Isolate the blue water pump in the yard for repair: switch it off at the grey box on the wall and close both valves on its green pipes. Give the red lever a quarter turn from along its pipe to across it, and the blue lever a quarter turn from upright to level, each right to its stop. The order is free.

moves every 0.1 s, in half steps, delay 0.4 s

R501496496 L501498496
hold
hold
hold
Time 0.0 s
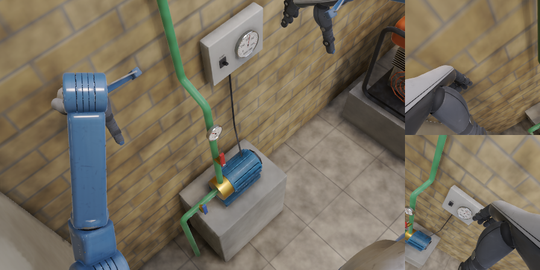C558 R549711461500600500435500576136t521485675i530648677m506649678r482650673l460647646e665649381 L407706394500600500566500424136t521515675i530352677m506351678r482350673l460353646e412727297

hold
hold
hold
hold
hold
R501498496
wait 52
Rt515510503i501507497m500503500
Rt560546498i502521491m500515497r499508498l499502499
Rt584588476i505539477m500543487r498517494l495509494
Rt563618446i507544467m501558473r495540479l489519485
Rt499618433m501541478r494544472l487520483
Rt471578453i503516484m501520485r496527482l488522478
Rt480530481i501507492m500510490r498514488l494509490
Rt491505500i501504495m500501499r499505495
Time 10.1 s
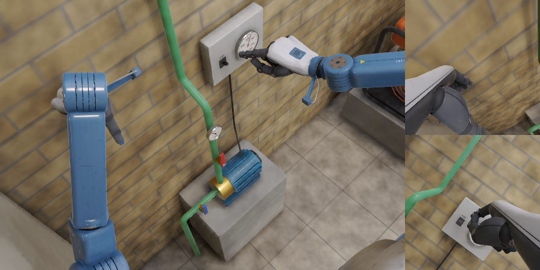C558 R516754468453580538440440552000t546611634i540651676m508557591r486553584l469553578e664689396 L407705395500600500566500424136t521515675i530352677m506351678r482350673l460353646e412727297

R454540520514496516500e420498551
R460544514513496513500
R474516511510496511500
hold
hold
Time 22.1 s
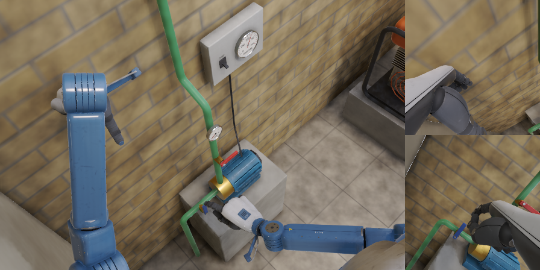C558 R472889390466589529437455564000t546611634i541656672m508557591r486553584l469553578e616810335 L406706394500600500566500424136t521515675i530352677m506351678r482350673l460353646e412727298

R499526509
hold
R503500501
R502496499
hold
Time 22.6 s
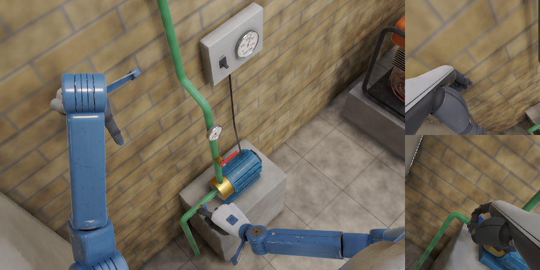C558 R465903391470592524437462567000t546611634i541656672m508557591r486553584l469553578e603813334 L406706394500600500566500424136t521515675i530352677m506351678r482350673l460353646e412727298

R503498501
R511496509
R524492519e514492523
R535492528
R542494536
R544504536
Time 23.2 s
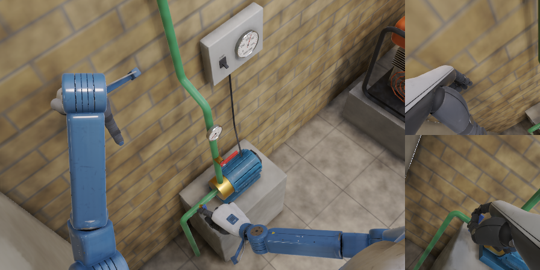C558 R465903391470592524437462567000t546611634i541656672m508557591r486553584l469553578e603813334 L406706394500600500566500424136t521515675i530352677m506351678r482350673l460353646e412727298

R545512537i498500500
R541524532
R538532531i497500500
R531538523e490504497
R523538517i497499500
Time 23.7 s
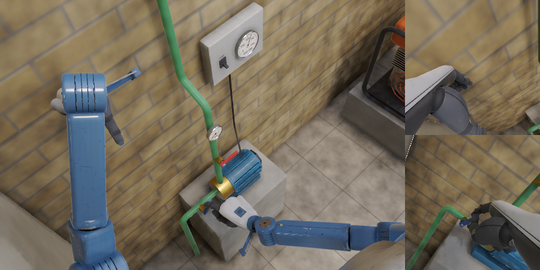C558 R475904399470592524436462567000t546611634i542656672m508557591r486553584l469553578e610810339 L406706394500600500566500424136t521515675i530352677m506351678r482350673l460353646e412727298

R512532511i498498501
R506528504
R503516501i499497501
hold
hold
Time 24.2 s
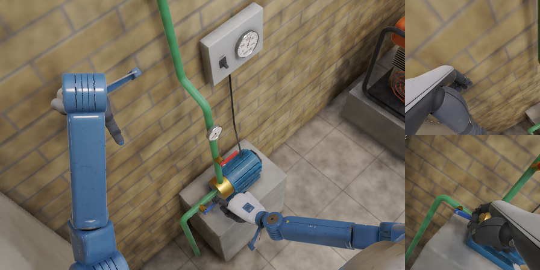C558 R481912405469592524436461567000t546611634i540658671m508557591r486553584l469553578e609811337 L406706394500600500566500424136t521515675i530352677m506351678r482350673l460353646e412727298

Ri499494502
Ri499494503
R504494494
R512480485i499493503
R524460471
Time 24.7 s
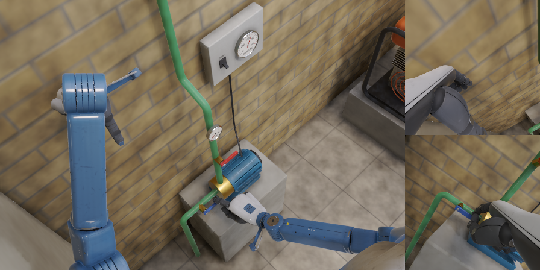C558 R481914405468592525437460566000t546611634i541659671m508557591r486553584l469553578e608812334 L406706394500600500566500424136t521515675i530352677m506351678r482350673l460353646e412727298

R536440456
R546432448i501502499e584474516
R551434444i501504499
R555440445
R556448441i500502499
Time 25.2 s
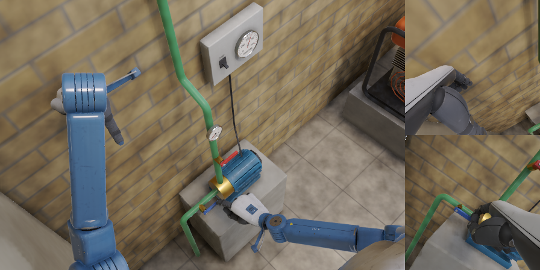C558 R486907401470592525437461567000t546611634i540652674m508557591r486553584l469553578e618810335 L406706394500600500566500424136t521515675i530352677m506351678r482350673l460353646e412727298

R553458446e566476490
R545470453
R531482468
R515492482
hold
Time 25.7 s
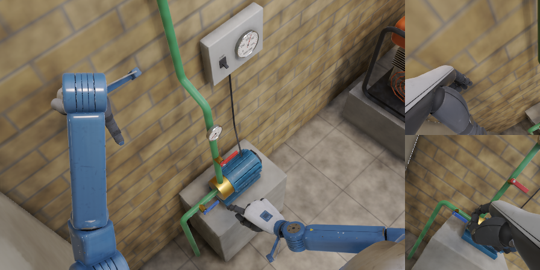C558 R499893387470592524437461567000t546611634i541656672m508557591r486553584l469553578e638804333 L406706394500600500566500424136t521515675i530352677m506351678r482350673l460353646e412727298

R500498500
hold
hold
hold
hold
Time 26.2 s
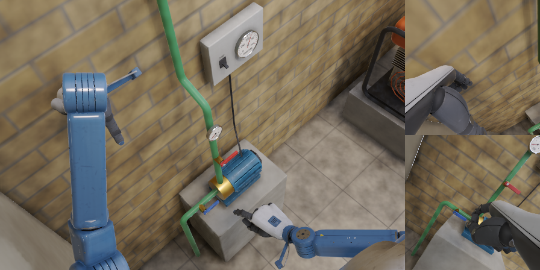C558 R503891383470592524437462567000t546611634i541656672m508557591r486553584l469553578e643802331 L406706394500600500566500424136t521515675i530352677m506351678r482350673l460353646e412727298

hold
hold
hold
hold
hold
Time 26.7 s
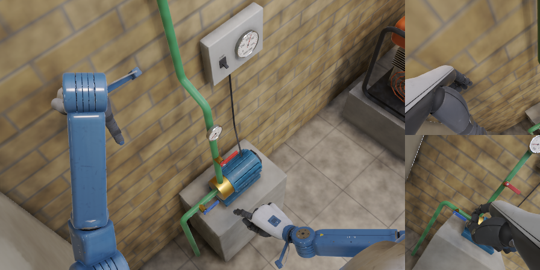C558 R504891383470592524437462567000t546611634i541656672m508557591r486553584l469553578e643802332 L407706394500600500566500424136t521515675i530352677m506351678r482350673l460353646e412727298

hold
hold
hold
